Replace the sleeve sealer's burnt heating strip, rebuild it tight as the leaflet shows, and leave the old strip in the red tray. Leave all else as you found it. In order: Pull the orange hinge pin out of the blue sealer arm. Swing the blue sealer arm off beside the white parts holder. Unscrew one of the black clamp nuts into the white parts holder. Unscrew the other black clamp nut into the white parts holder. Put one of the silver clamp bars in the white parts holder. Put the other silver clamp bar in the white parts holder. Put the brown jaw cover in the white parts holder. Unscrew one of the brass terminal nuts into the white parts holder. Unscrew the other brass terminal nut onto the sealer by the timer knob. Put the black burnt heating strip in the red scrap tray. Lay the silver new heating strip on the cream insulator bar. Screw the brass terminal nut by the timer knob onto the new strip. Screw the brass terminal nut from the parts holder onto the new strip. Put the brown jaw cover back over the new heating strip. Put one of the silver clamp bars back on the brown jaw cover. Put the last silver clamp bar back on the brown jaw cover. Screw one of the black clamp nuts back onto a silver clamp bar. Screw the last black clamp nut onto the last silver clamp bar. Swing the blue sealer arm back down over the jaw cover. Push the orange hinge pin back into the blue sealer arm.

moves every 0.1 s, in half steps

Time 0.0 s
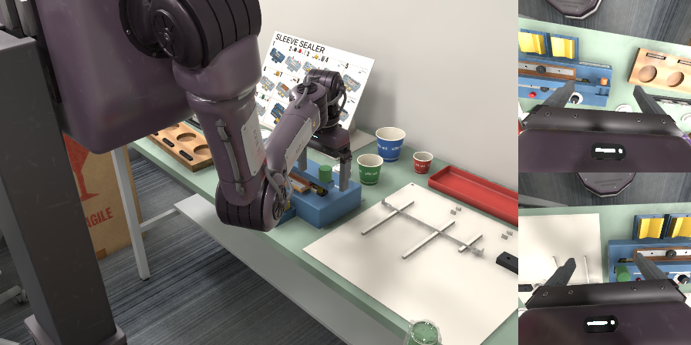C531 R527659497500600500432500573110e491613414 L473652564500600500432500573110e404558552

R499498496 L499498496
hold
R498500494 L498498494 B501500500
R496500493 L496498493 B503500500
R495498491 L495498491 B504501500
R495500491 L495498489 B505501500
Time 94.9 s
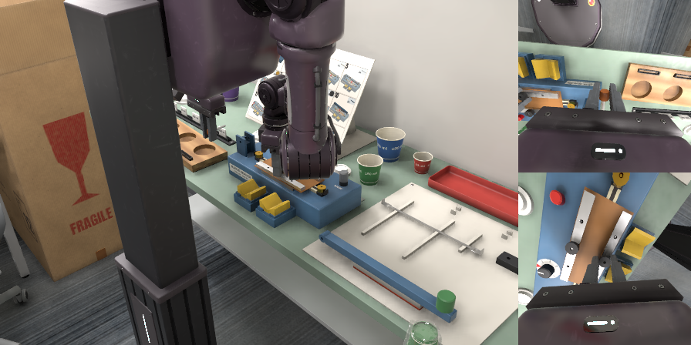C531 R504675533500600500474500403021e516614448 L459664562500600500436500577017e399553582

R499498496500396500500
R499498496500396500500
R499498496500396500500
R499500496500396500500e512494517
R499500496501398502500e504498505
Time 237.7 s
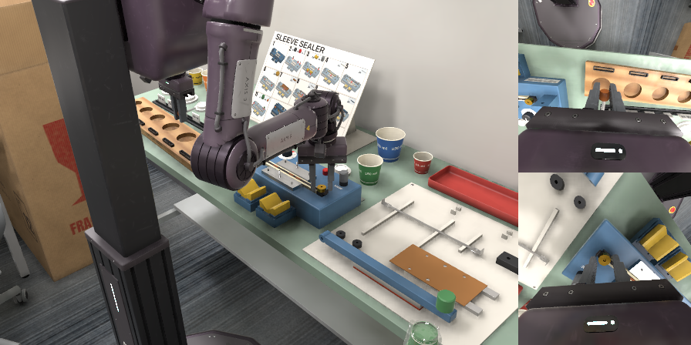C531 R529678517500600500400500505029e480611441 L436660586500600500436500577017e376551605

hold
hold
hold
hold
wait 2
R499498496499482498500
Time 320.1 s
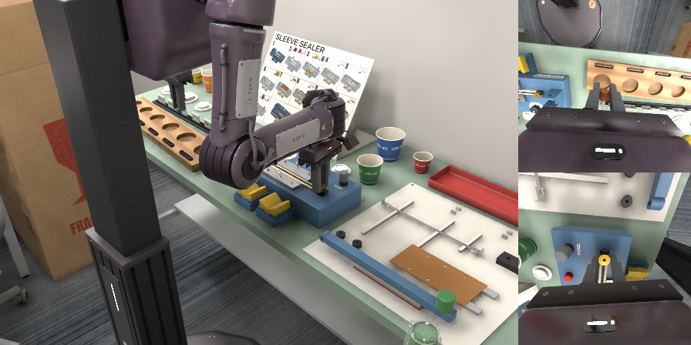C531 R528677516500600500435500424021e483612443 L437652586500600500436500577017e373547604

R498492492499428498500
R498492492500438500500
R498492492500452500500
R498492494500474500500
hold
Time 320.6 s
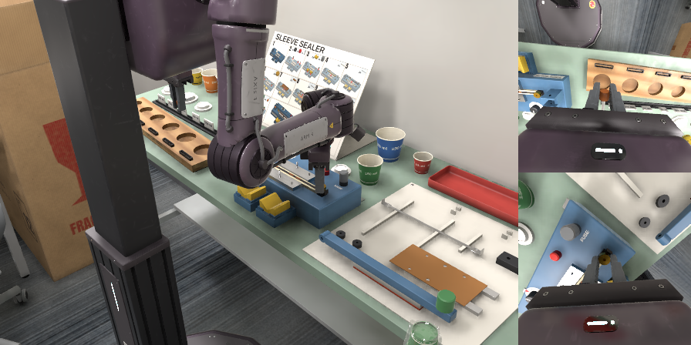C531 R527677516500600501488501401021e486612444 L437652586500600500436500577017e373547604

hold
hold
R499498496500500500500 L499494496
hold
hold
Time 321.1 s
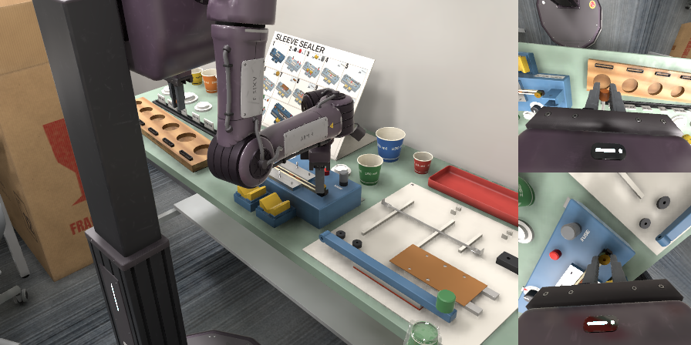C531 R527677516500600501489501401021e487612444 L436651586500600500436500577017e373547604

hold
R499500498500500500500 L501494498
hold
hold
hold
R499500498500500500514
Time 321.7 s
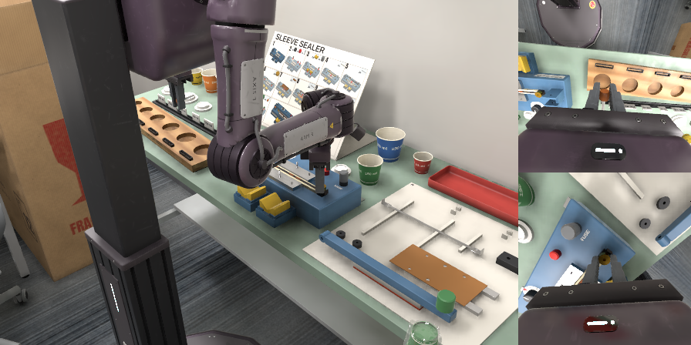C531 R527677516500600500490500401021e487613445 L437650586500600500436500577017e373547604

R499500498500500500508
hold
hold
hold
hold
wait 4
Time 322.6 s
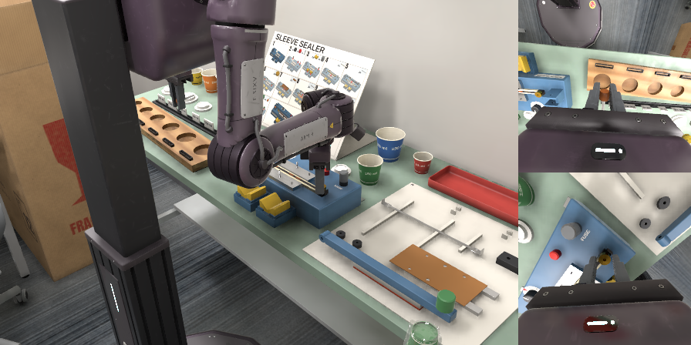C531 R527677516500600500490500401029e487613445 L437650586500600500436500577017e373547604

R501494496500504500500
R501490496
R499494496500502500500
hold
hold
R501500498500504500500
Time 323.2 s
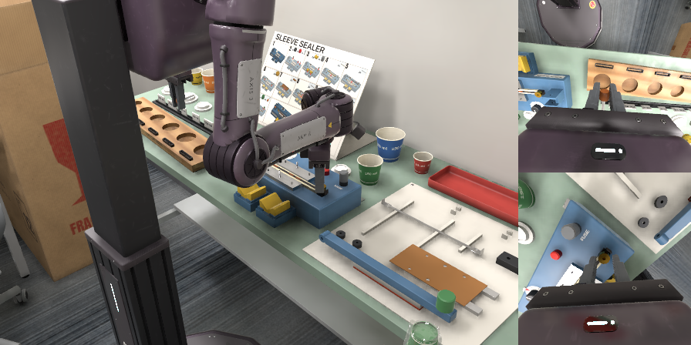C531 R527676516500600500487500401029e485613446 L437650586500600500436500577017e373547604

R501500498500524500500
R499500498500548500500
R498500501500570500500
R501500502502586499500
R502500499502592499500
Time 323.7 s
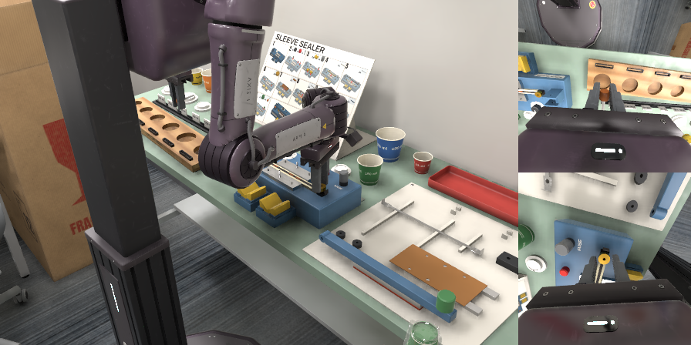C531 R528676516500600500440500420029e483612444 L437650586500600500436500577017e373547604

R503500497500592500500
R504500499499592498500
R502500501499590498500
R504500499500576500500
R501500498500558500500
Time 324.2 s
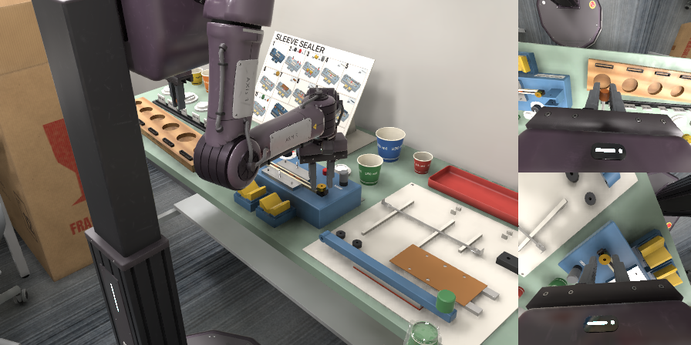C531 R529676516500600500400500491029e481611442 L437650586500600500436500577017e373547604

R501500498502532499500
hold
R499500498500500500500
hold
R501498498500500500471
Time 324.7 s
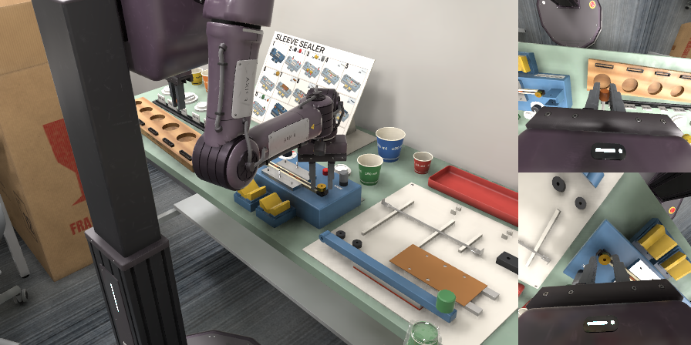C531 R529676516501600500400501506029e481611441 L437650586500600500436500577017e373547604

hold
hold
R499500496
hold
hold
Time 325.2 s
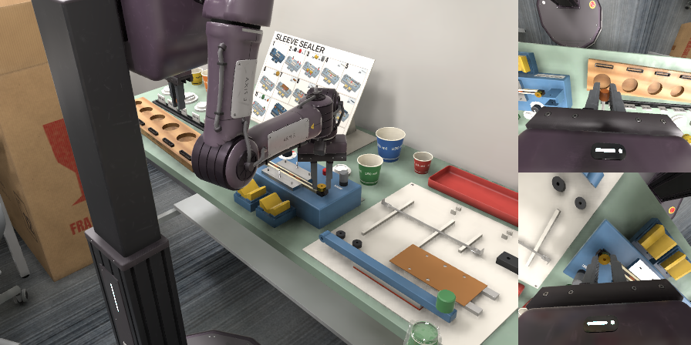C531 R529676516500600500400500506021e481611441 L437650586500600500436500577017e373547604

hold
hold
R501500496500480500500
R501500496500458500500
R499500496500442500500
R499500496500430500500
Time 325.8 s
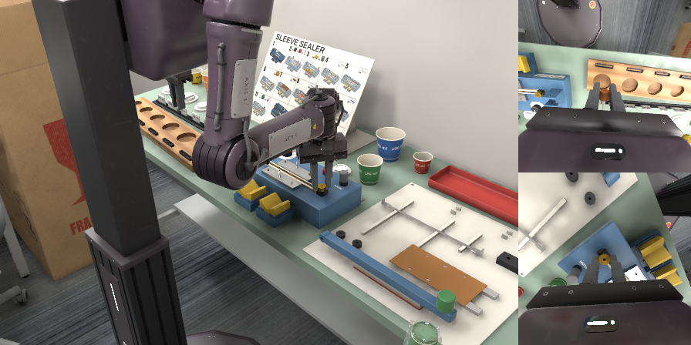C531 R528676516500600500402500479021e481611442 L437650586500600500436500577017e373547604

R499498496500424500500
R498498494500424500500
R498496494500424500500
R498496494500424500500
R498496494500424500500
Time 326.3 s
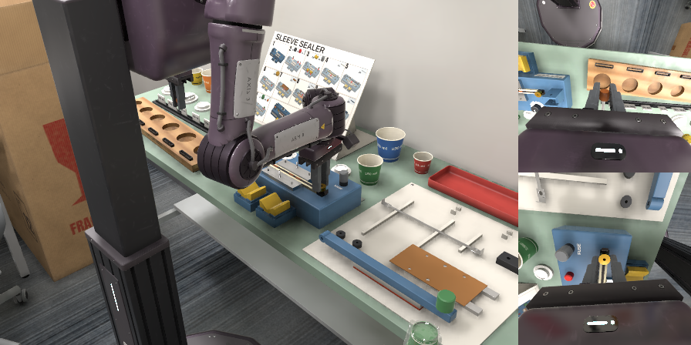C531 R528676516500600500441500420021e483612444 L437650586500600500436500577017e373547604

R498496494500428500500
R498496494499438498500
R498498494500452500500
R500500494500472500500
hold
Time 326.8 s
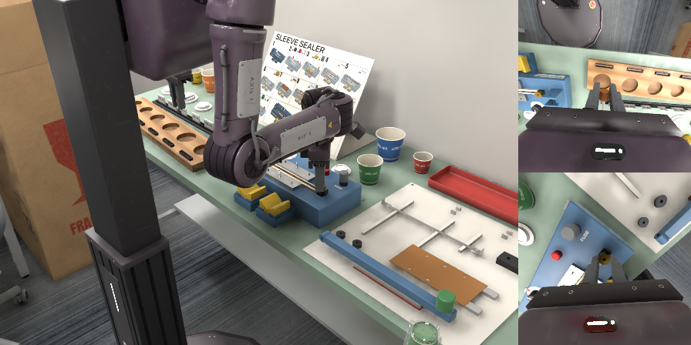C531 R527676516500600500487500401021e485612445 L437650586500600500436500577017e373547604

hold
L499498496
hold
R499498496
R499496496
R499492496
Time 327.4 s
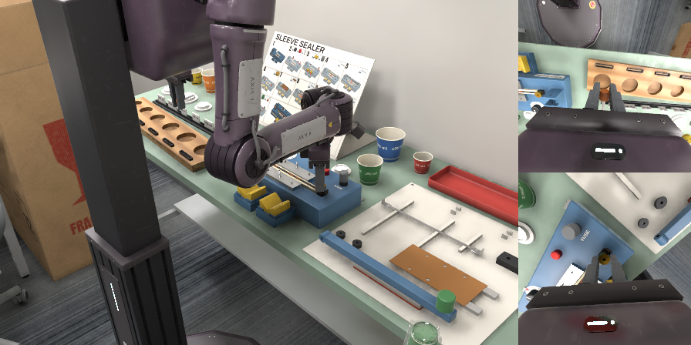C531 R527675516501600500488500401021e485613445 L437650586500600500436500577017e373547604

R498490494
R498490494
R499490496
hold
R502496499
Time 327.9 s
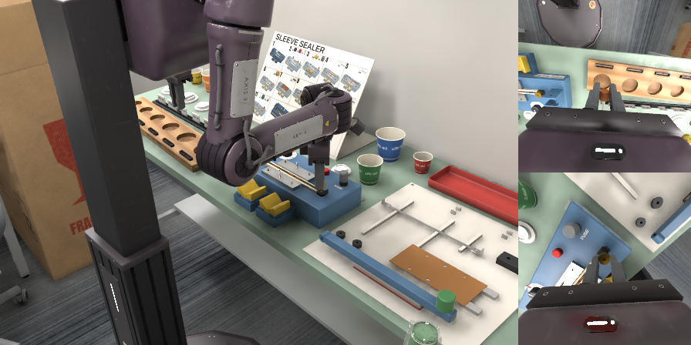C531 R527673515501600500487500401021e482612447 L436650586500600500436500577017e373547604

hold
hold
R499498498
hold
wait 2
R499502498
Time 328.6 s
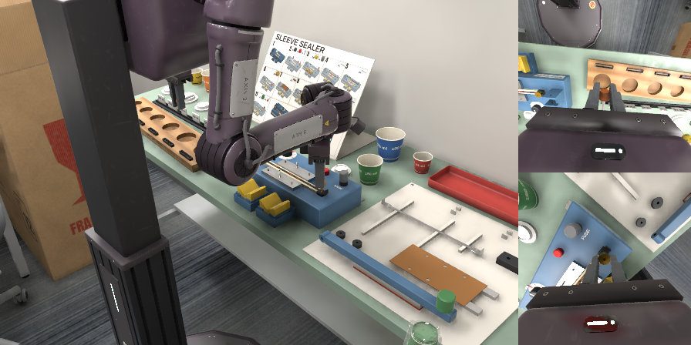C531 R527673515501600500487500401021e481613448 L437650586500600500436500577017e373547604

R499504498
hold
hold
R503498495500504500500
R504498493500508500500
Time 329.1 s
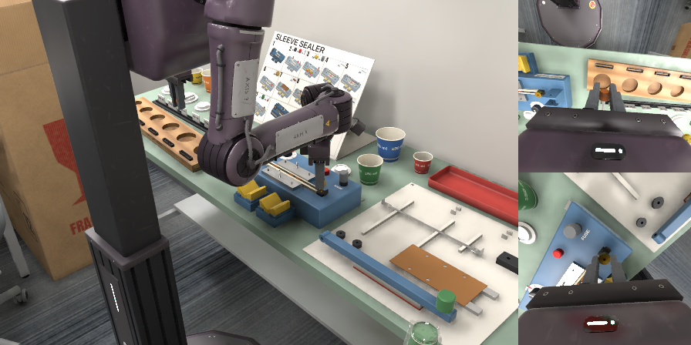C531 R528673515501600500486500401021e482613447 L437650586500600500436500577017e373547604

R508496491500512500500
R511494488500516500500
R515494487500520500500
R520494483500524500500
R526496482500528500500
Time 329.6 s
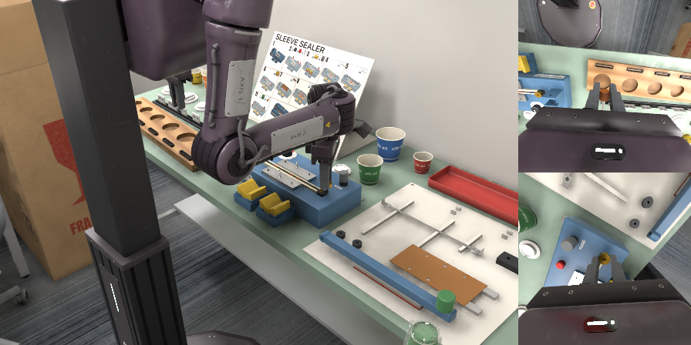C531 R531672513500600500472500404021e479612449 L437650586500600500436500577017e373547604

R532500480500530500500
R535504477502532499500
R535504477502534499500
R537502478500534500500
R538502480499534498500
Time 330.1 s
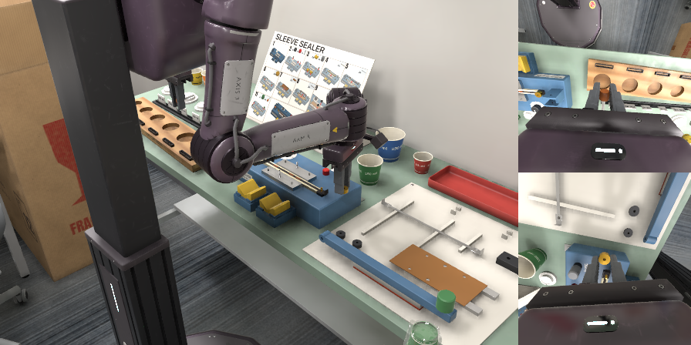C531 R540673508500600500444500417021e479613451 L437650586500600500436500577017e373547604

R535504479499532498500
R532510480500530500500
R526524482500524500500
R518538484500514500500
R509546487502506499500
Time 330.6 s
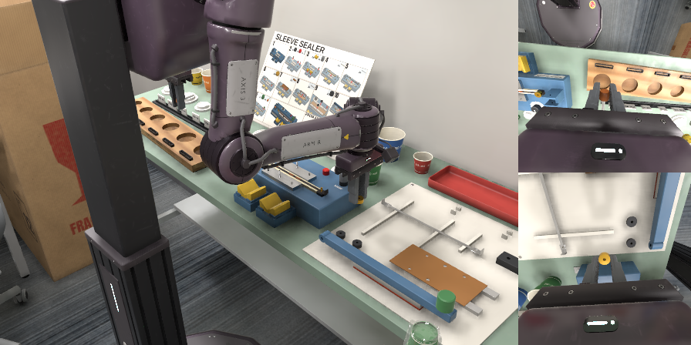C531 R549679503500600499424500435021e483613449 L437650586500600500436500577017e373547604

R502546491
R498542492
R499536496500500500500
R500528500
R500522500
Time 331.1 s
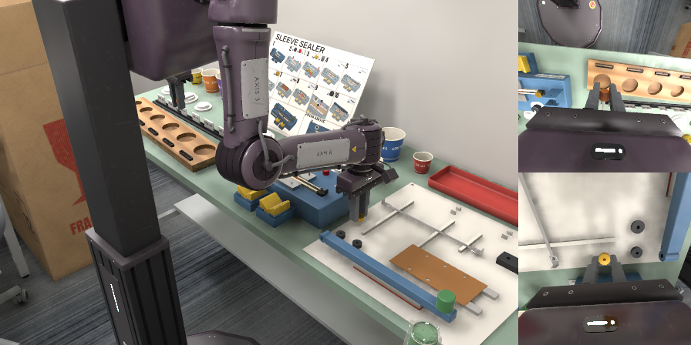C531 R549690502500600500423500436021e491612442 L437650586500600500436500577017e373547604

R500516500
R500510500
R501504498
hold
hold
